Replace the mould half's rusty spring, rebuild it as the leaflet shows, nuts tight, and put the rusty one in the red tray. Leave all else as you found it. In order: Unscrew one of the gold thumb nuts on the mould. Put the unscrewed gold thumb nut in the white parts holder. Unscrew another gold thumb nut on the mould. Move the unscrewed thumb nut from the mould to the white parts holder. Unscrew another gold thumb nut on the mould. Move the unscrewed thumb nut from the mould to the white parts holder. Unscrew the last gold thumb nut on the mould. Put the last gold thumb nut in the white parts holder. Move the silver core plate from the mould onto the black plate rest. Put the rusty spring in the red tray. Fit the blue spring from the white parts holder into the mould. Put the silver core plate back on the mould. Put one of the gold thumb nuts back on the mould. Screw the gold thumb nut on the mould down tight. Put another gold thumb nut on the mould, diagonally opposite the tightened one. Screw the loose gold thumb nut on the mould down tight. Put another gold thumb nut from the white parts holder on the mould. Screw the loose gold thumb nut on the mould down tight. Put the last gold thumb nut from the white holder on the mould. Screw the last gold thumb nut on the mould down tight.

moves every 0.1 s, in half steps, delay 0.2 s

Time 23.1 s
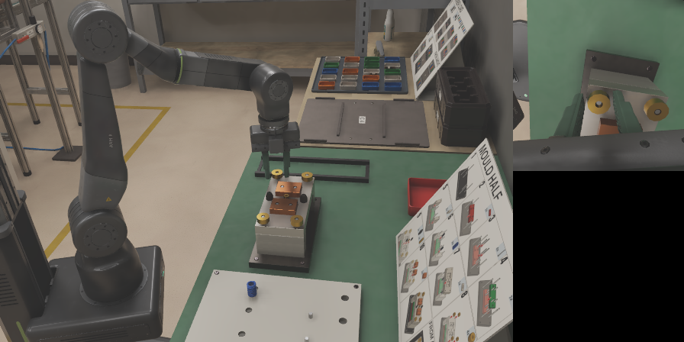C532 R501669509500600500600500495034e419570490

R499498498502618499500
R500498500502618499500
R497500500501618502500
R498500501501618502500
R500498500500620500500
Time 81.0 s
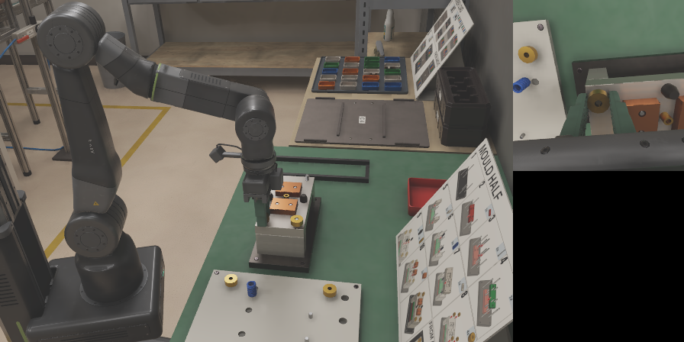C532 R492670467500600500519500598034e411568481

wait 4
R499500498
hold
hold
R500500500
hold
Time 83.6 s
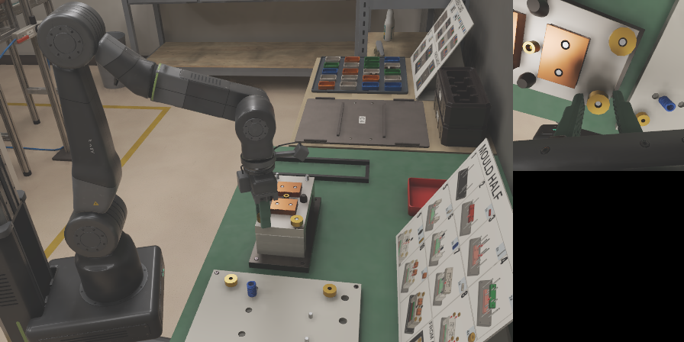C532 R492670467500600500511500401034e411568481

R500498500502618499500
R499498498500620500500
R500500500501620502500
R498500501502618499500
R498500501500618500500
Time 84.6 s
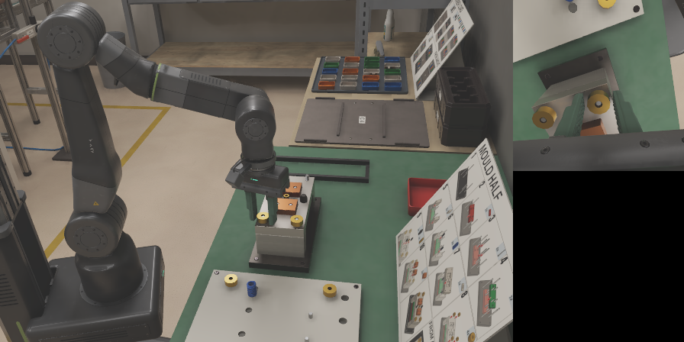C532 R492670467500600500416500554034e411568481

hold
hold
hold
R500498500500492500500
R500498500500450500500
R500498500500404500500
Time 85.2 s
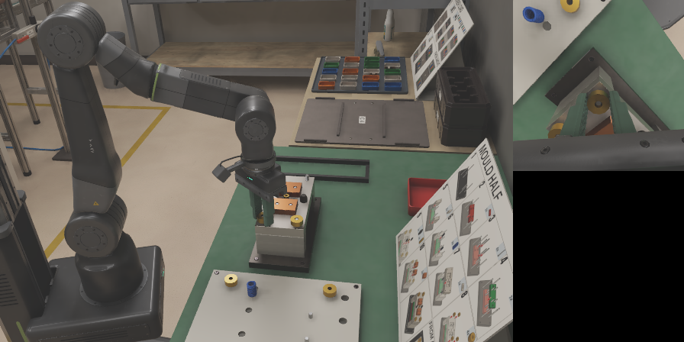C532 R492670467500600500436500577026e411568481

R500498500499384498500
R500498500499382498500
R500498500499382498500
R500498500499382498500
R500498500499380498500
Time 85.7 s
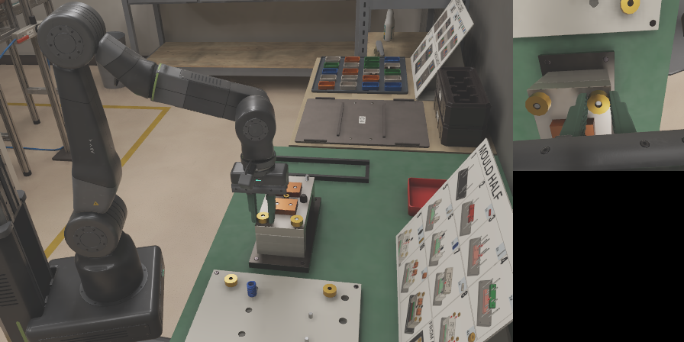C532 R492670467500600500400500495026e411568481

R500498500499380498500
R500498500499382498500
R500498500499382498500
R500498500500380500500
R500498500500380500500
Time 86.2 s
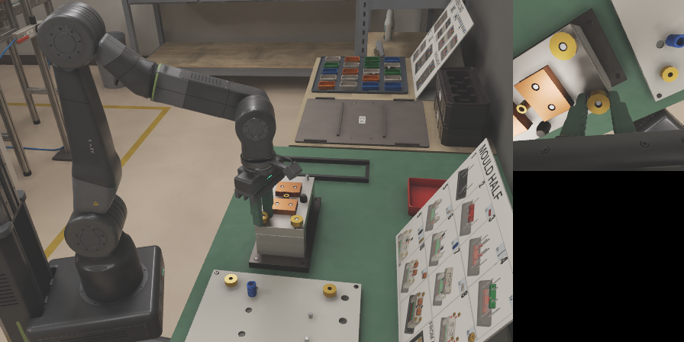C532 R492670467500600500451500413026e411568481

R500498500499382498500
R500498500499382498500
R500498500500380500500
R500498500500380500500
R500498500499382498500
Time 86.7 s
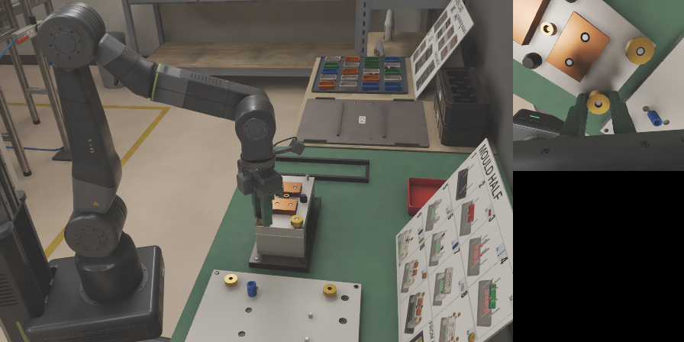C532 R492669467500600500566500425026e411568481

R500498500499382498500
R500498500499380498500
R500498500499380498500
R500498500500382500500
R500498500500382500500
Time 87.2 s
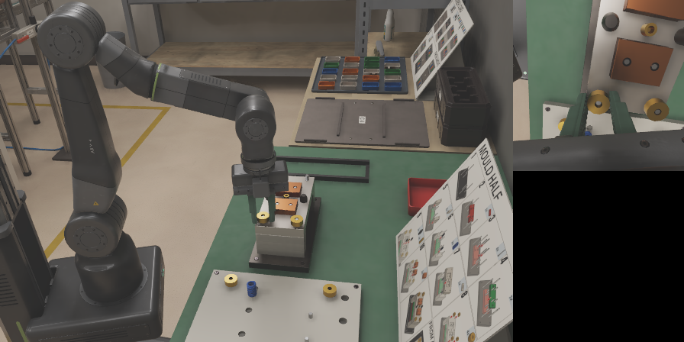C532 R492669467500600500599500517026e411568481

R500498500499380498500
R500498500499388498510
R500498500500432500508
R500498500500476500500
hold
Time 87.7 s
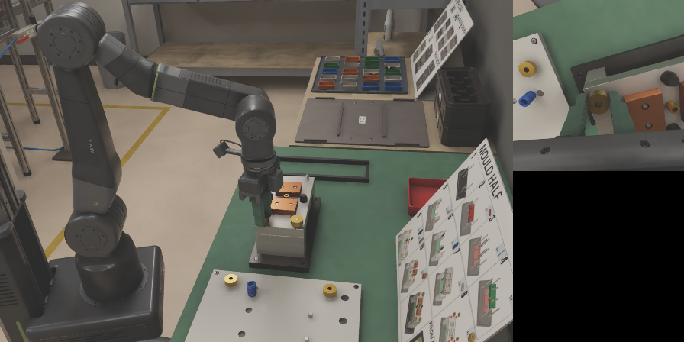C532 R492669467500600500530500595026e411568481

hold
hold
hold
hold
hold
hold
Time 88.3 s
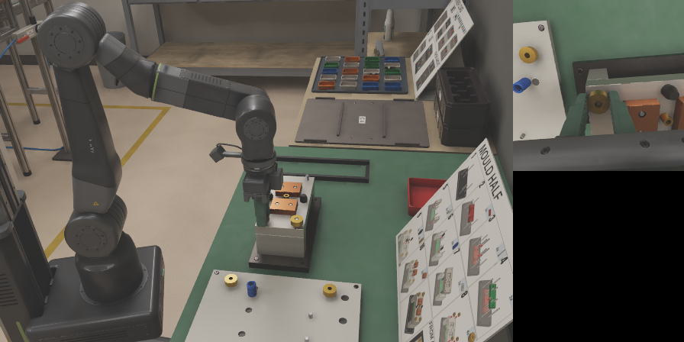C532 R492669467500600500519500598032e411568481

hold
R498500501502550499500
R498500501502600499500
R497500500500616500500
R497500500500618500500
R498500501500620500500
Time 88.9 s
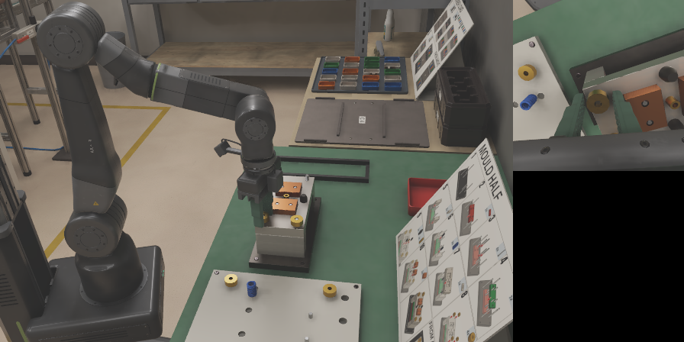C532 R492669467501600500554499584034e411568481

R500500500501620502500
R500500500501618502500
R500498500500618500500
R498498501500618500500
R498500501500618500500
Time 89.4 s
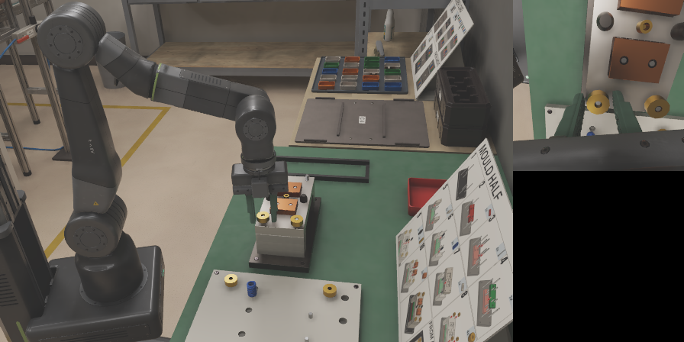C532 R492669467500600500599500489034e411568481

R497500500500620500500
R500500500500620500500
R500498500502618499500
R498498501502618499500
R497500500500620500500
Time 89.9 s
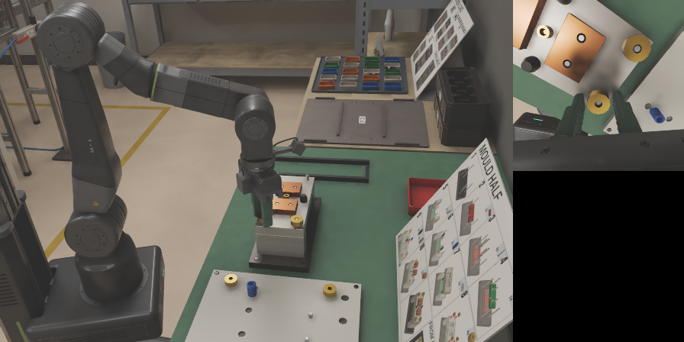C532 R492669467500600500533500406034e411568481

R500500500501620502500
R500500500501618502500
R498500501500618500500
R498498501500618500500
R500498500502618499500
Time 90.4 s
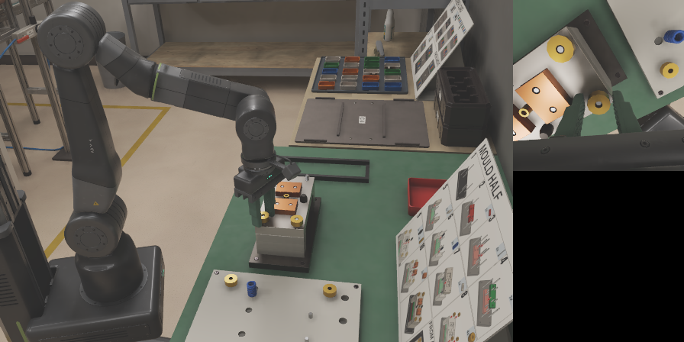C532 R492669467500600500429500429034e411568481

R500500500502620499500
R497500500500620500500
R497498500500618500500
R500498500500610500466
R500500500500570500500
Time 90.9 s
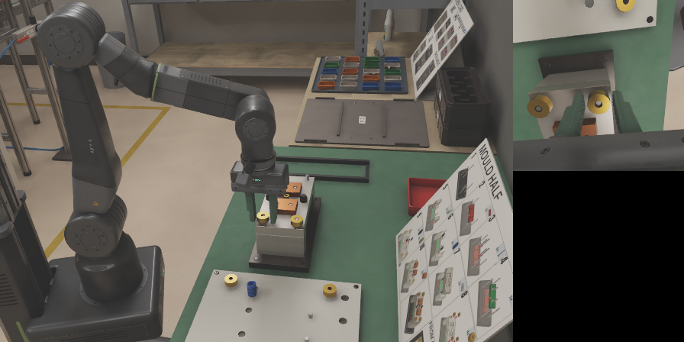C532 R492669467500600500410500544034e411568481

hold
hold
hold
hold
R500498500500492500500
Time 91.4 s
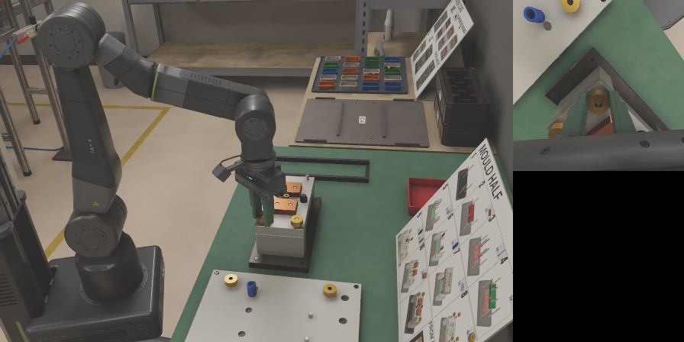C532 R492669467500600500436500576025e411568481

R500498500500450500500
R500498500499406498500
R500498500499386498500
R500498500500382500500
R500498500500380500500
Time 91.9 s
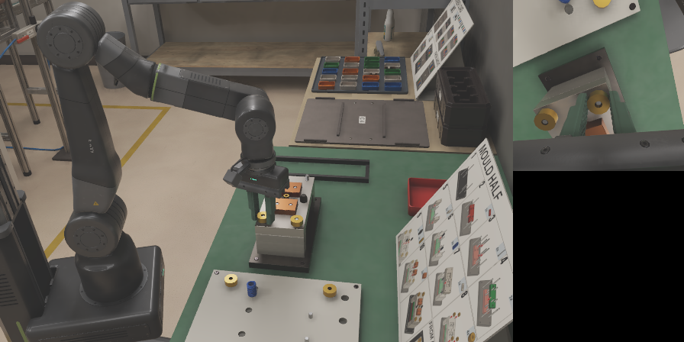C532 R492669467500600500404500528025e411568481

R500498500499380498500
R500498500499382498500
R500498500500382500500
R500498500500380500500
R500498500499380498500
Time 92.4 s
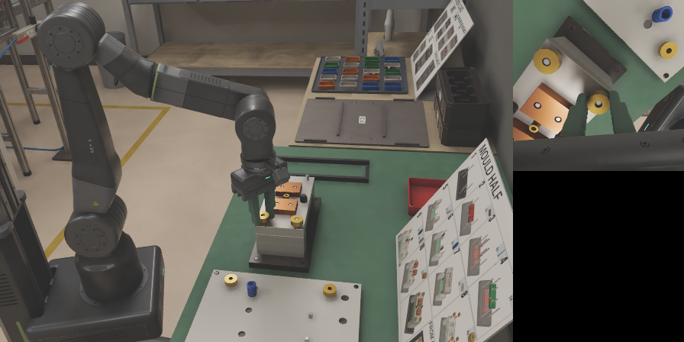C532 R492669467500600500425500434025e411568481

R500498500499382498500
R500498500500382500500
R500498500500380500500
R500498500499380498500
R500498500499382498500
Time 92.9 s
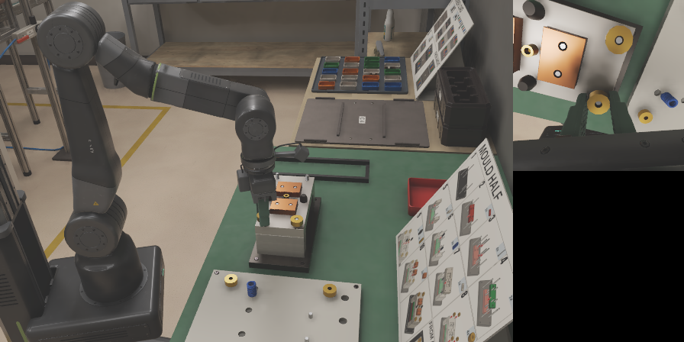C532 R492669467500600500527500404025e411568481

R500498500499382498500
R500498500499380498500
R500498500499380498500
R500498500499382498500
R500498500499382498500
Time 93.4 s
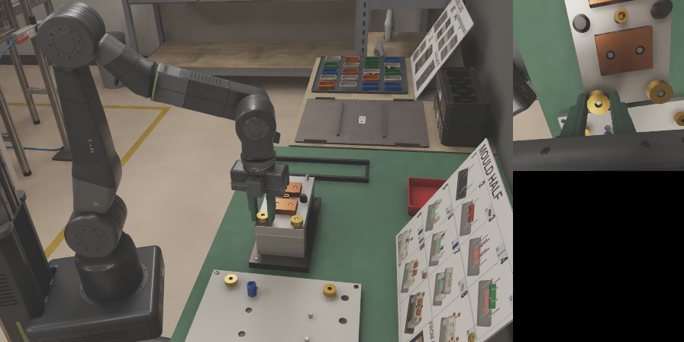C532 R492669467500600500599500483025e411568481

R500498500499380498500
R500498500499380498500
R500498500500382500500
R500498500500390500510
R500498500500430500509
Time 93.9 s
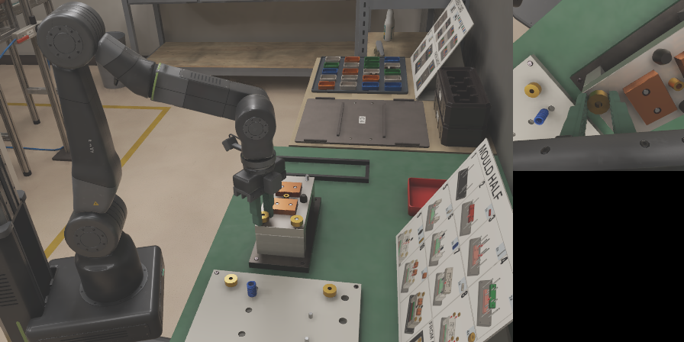C532 R492669467500600500558500582025e411568481

hold
R498500501502496499500
hold
hold
hold
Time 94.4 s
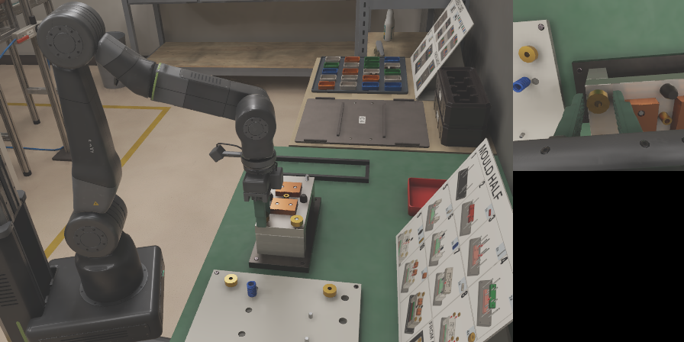C532 R492669467500600500519500598034e411568481

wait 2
R499500498500550500500
R499500498500600500500
R498498501500618500500
R498498501500618500500
R498500501500618500500
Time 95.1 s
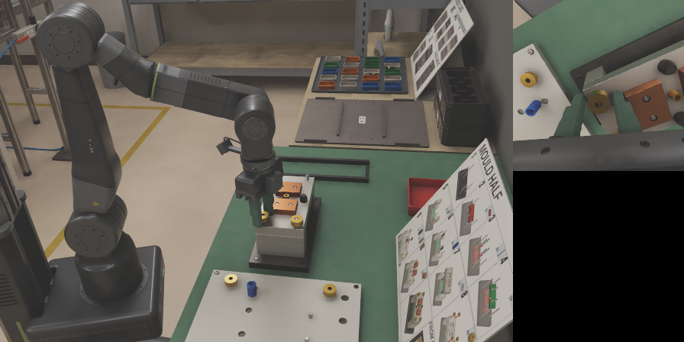C532 R492669467500600500562500578034e411568481

R500500500501620502500
R500500500501620502500
R500500500500618500500
R498498501500618500500
R498498501500618500500
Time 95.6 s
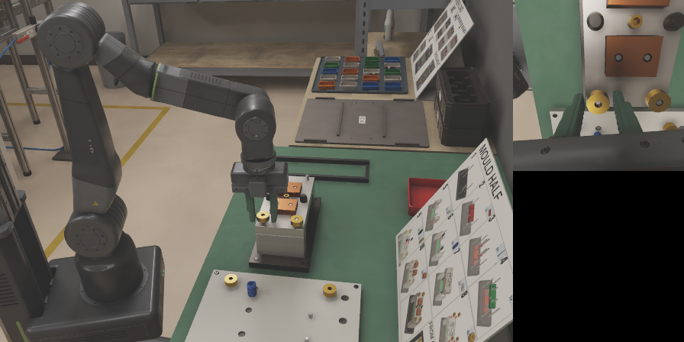C532 R492669467500600500597500478034e411568481

R499500498500620500500
R499500498500620500500
R498500501502618499500
R498498501502618499500
R498498501501618502500
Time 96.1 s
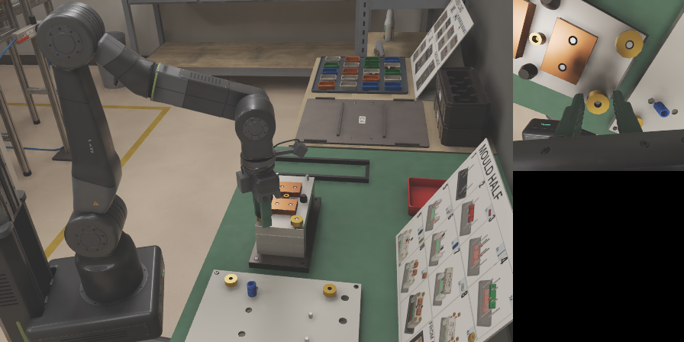C532 R492669467501600500511500401034e411568481

R500500500501620502500
R500500500500620500500
R500500500500618500500
R498498501502618499500
R498498501502618499500
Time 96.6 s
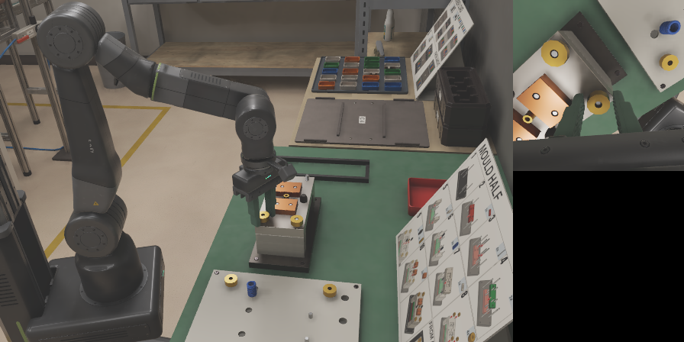C532 R492669467500600500415500447034e411568481

R497500500500620500500
R500500500500620500500
R500500500500618500500
R500498500500610500466
R498500501500570500500
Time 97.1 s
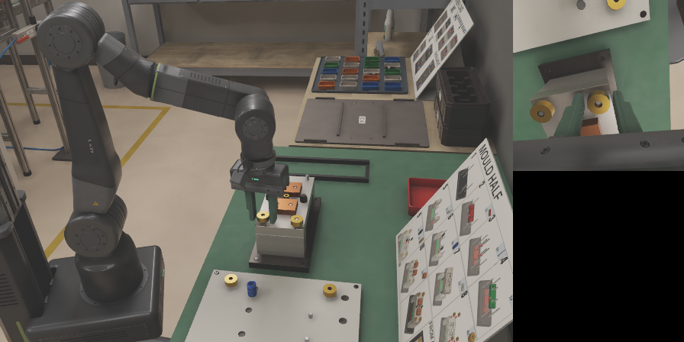C532 R492669467500600500410500544034e411568481

R498500501
hold
R500498500500492500500
R500498500500450500500
R500498500500404500500
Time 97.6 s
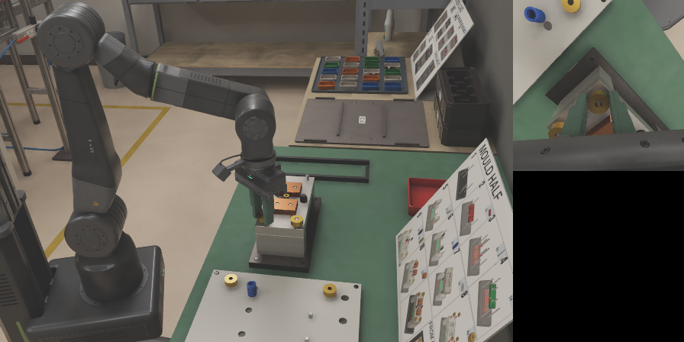C532 R492669467500600500434500575025e411568481

R500498500500384500500
R500498500500382500500
R500498500500382500500
R500498500500382500500
R500498500499380498500
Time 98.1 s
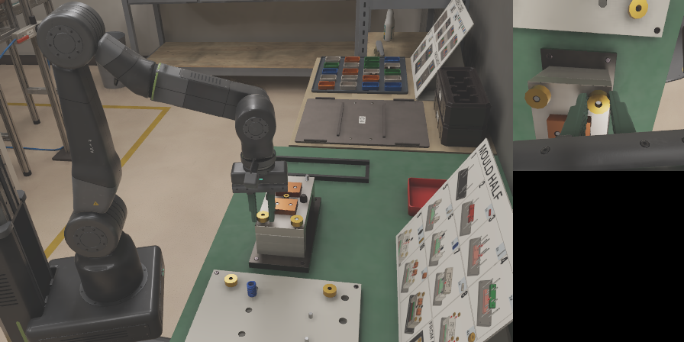C532 R492669467500600500400500494025e411568481

R500498500499380498500
R500498500500382500500
R500498500500382500500
R500498500499380498500
R500498500499380498500
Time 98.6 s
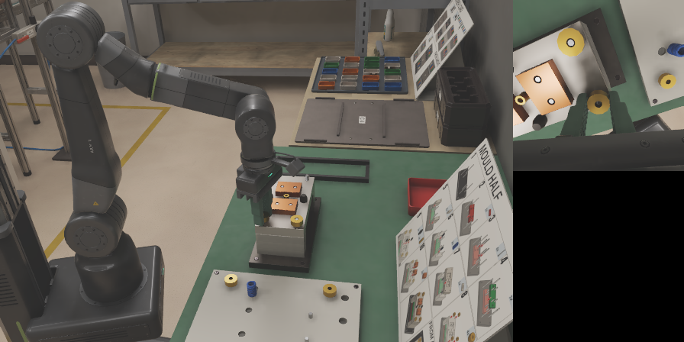C532 R492669467500600500462500408025e411568481

R500498500500382500500
R500498500500382500500
R500496500499380498500
R500496500499380498500
R500496500499382498500
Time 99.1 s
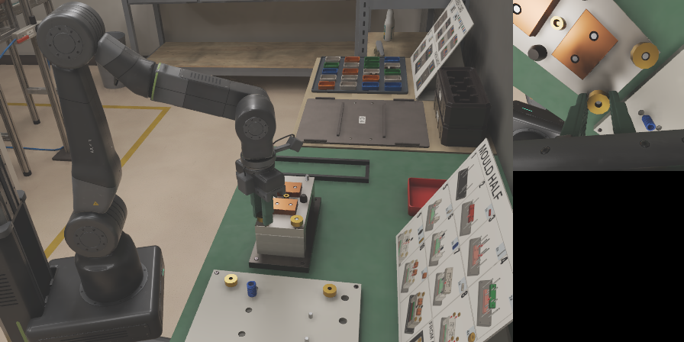C532 R492669467500600500575500434025e411568481

R500496500499382498500
R500494500499380498500
R500494500499380498500
R500494500499382498500
R498496501500382500500
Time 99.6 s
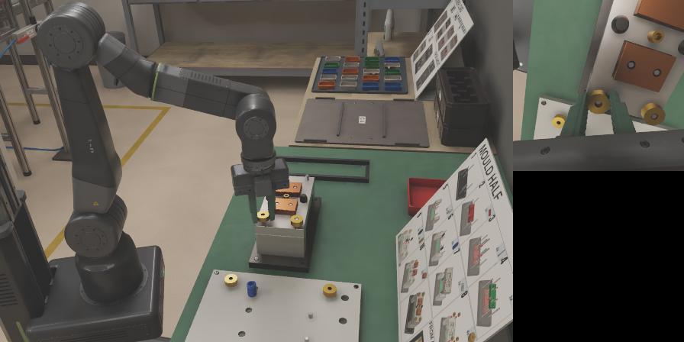C532 R492668467500600500592500539025e411568481

R498498501500380500500
R498498501500390500500
R497500500500432500500
R499500498500476500500
R500500500500496500500
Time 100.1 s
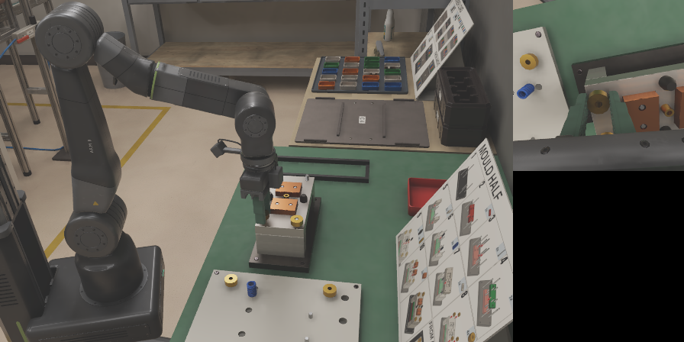C532 R492668467500600500521500598025e410568481

hold
R498496501500504500500
R497486500500530500500
R499476498500558500500
R503478488500580500500
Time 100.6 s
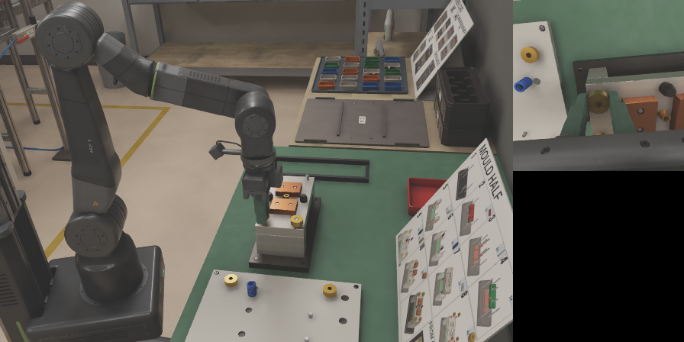C532 R492667467500600500523500597025e410568481

R505484474500594500500
R509496458500600500500
R512504449500600500500
R511514444500600500500
R511518444500600500500
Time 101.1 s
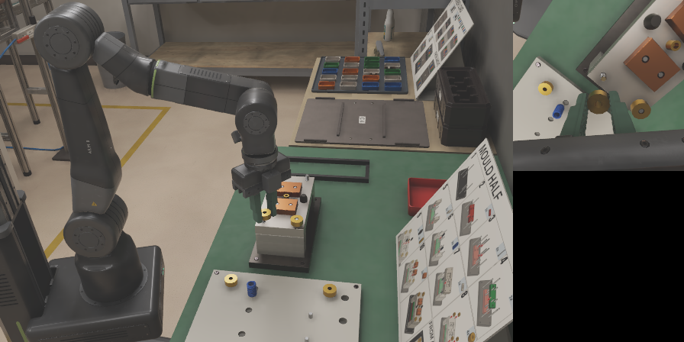C532 R494664460500600500587500549025e410568480

R512524446500600500500
R512528449500600500500
R510534453500600500500
R509538458498600501500
R506546465498600501500
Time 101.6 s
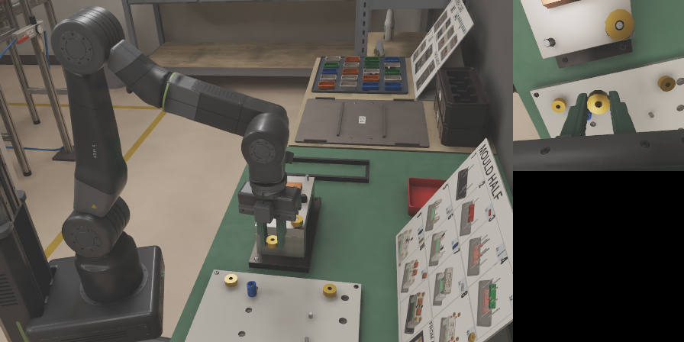C532 R497670445500600501591500458025e419570476

R505550474499600498500
R502546483499602498500
R500538493500600500500
R499534498500588500500
R498532501500570500500
